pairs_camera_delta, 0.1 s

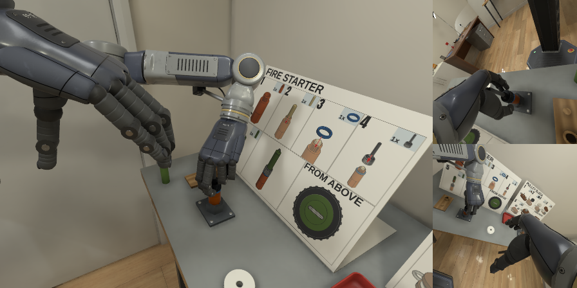R -117 9 256, 1 86 51, 98 -11 17, 96, tips 15 -12 123, 21 106 124, 4 106 125, -13 107 122, -28 104 102. L -3 82 517, 1 86 51, 48 -46 75, 37, tips 15 -21 124, 24 -73 126, 6 -73 125, -10 -41 64, -21 -39 59. Camera 421, -1 -86 -51

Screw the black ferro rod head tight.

R: position x=+0 y=+0 z=+0 rotation rx=+0.1 ry=+0.0 rz=+0.0 | L: position x=-1 y=+0 z=+0 rotation rx=-0.1 ry=-0.1 rz=-0.1 grip=+1 thumb thumb_x=-1 thumb_y=+0 thumb_z=+0 index index_x=+1 index_y=-1 index_z=+0 middle middle_x=+0 middle_y=+0 middle_z=+0 ring ring_x=+0 ring_y=+0 ring_z=+1 little little_x=+0 little_y=+0 little_z=+0
